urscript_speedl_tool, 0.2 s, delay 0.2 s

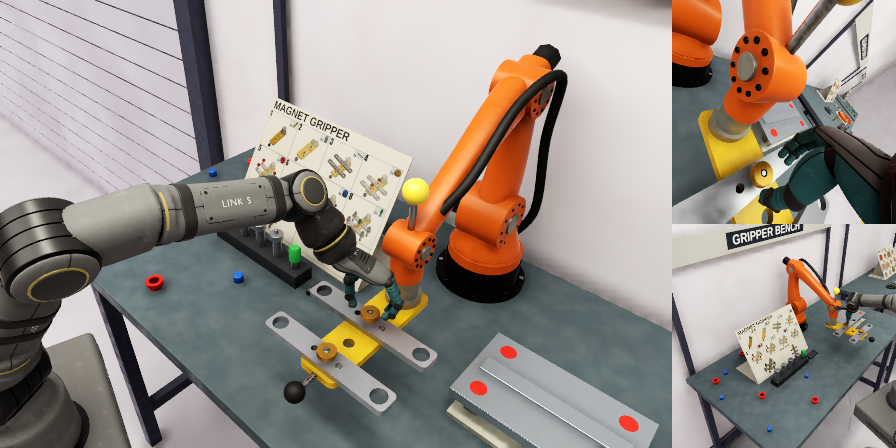R 60 589 584, 1 100 1, 94 -1 -34, 42, tips 12 12 105, 18 67 105, 4 66 105. Base. Camera 782, 1 60 80, 100 -1 0

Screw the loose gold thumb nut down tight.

speedl(in_tool([0.000, 0.000, 0.000, 0.00, 0.00, 0.00]), a=5)
rq_move(123)
set_thumb([0.000, 0.000, 0.000])
set_index([0.000, 0.000, 0.000])
set_middle([0.000, 0.000, 0.000])
set_base([0.000, 0.000, 0.00])
